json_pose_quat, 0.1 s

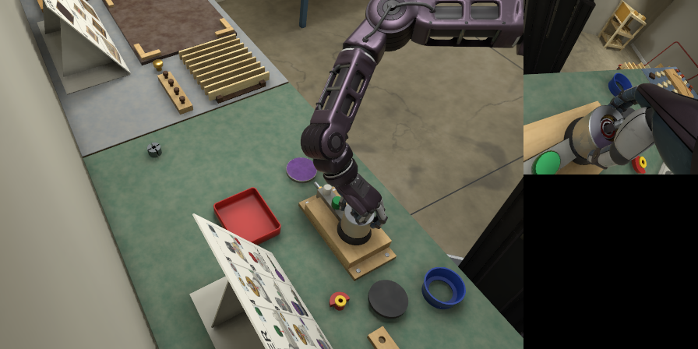R 446 -192 100, 0 0 -100, -49 87 0, 57, tips 13 4 104, 20 74 106, 5 74 105, -8 35 51, -18 33 46. Base. Camera 873 152 861, -31 -54 -78, -87 50 0
{"arm": {"position": [0.446, -0.192, 0.100], "rotation": [0.002, 0.252, -0.968, 0.001], "gripper": 0.057, "thumb": [0.013, 0.004, 0.104], "index": [0.020, 0.074, 0.106], "middle": [0.005, 0.074, 0.105], "ring": [-0.008, 0.035, 0.051], "little": [-0.018, 0.033, 0.046]}, "base": [0.000, 0.000, 0.000]}

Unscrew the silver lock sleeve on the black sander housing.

{"arm": {"position": [0.448, -0.190, 0.100], "rotation": [0.001, 0.352, -0.936, 0.002], "gripper": 0.056, "thumb": [0.014, 0.004, 0.104], "index": [0.020, 0.075, 0.106], "middle": [0.005, 0.075, 0.105], "ring": [-0.008, 0.035, 0.049], "little": [-0.018, 0.034, 0.045]}}
